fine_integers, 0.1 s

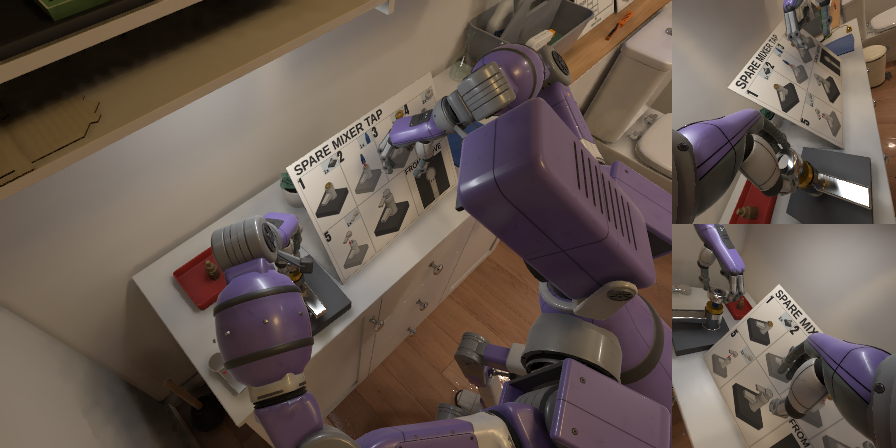R 447 -157 216, 0 0 -100, 99 14 0, 38, tips 15 20 125, 24 73 125, 6 73 126, -10 41 66. L 571 97 164, 0 1 -100, -31 95 1, 40, tips 15 -19 124, 24 -74 125, 6 -75 125, -10 -43 55. Camera 308 401 825, 27 -51 -82, -89 -45 -2
44718,-15694,21551,-20611,-23696,-25,3822,1513,2000,12467,2405,7333,12524,599,7313,12559,-983,4055,6572,57097,9699,16387,4850,-31025,-200,4042,1518,-1917,12406,2383,-7393,12530,575,-7525,12508,-1039,-4285,5549

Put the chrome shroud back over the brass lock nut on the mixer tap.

44718,-15692,21549,-20610,-23698,-24,3817,1521,1965,12382,2402,7336,12522,597,7308,12562,-986,4054,6582,57112,9628,15787,4848,-31012,-473,2571,1636,-4019,11909,2271,-6304,12331,554,-6438,12209,-1035,-4204,5611
